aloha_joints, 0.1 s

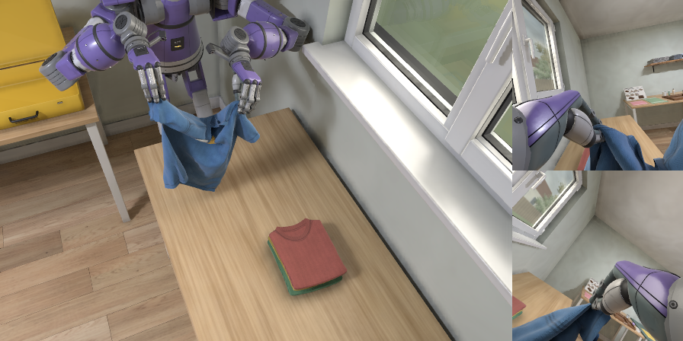R joints 100 49 -47 121 31 -81 54, 586 -185 1268, 65 0 -76, 76 0 65, 0, tips 13 45 124, 22 50 126, 3 52 127, -13 47 121. L joints 101 34 -66 112 21 -75 92, 620 30 1182, 56 -37 -74, -83 -25 -50, 0, tips 16 -38 125, 21 -52 126, 7 -50 125, -12 -47 122. Torso joints 455. Base. Camera 1459 -315 2013, -57 27 -77, 40 92 3
[1.761, 0.596, -1.160, 1.954, 0.363, -1.302, 1.608, 0.00, 0.016, -0.038, 0.125, 0.021, -0.052, 0.126, 0.007, -0.050, 0.125, -0.012, -0.047, 0.122, 1.739, 0.863, -0.814, 2.109, 0.542, -1.420, 0.937, 0.00, 0.013, 0.045, 0.124, 0.022, 0.050, 0.126, 0.003, 0.052, 0.127, -0.013, 0.047, 0.121, 0.455, 0.000, 0.000, 0.000]

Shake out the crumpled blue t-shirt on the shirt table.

[1.760, 0.598, -1.160, 1.954, 0.362, -1.299, 1.610, 0.00, 0.020, -0.078, 0.103, 0.019, -0.026, 0.113, 0.005, -0.040, 0.119, -0.012, -0.047, 0.122, 1.740, 0.860, -0.815, 2.108, 0.540, -1.422, 0.937, 0.00, 0.021, 0.080, 0.103, 0.018, 0.028, 0.114, 0.005, 0.038, 0.119, -0.013, 0.048, 0.122, 0.455, 0.000, 0.000, 0.000]
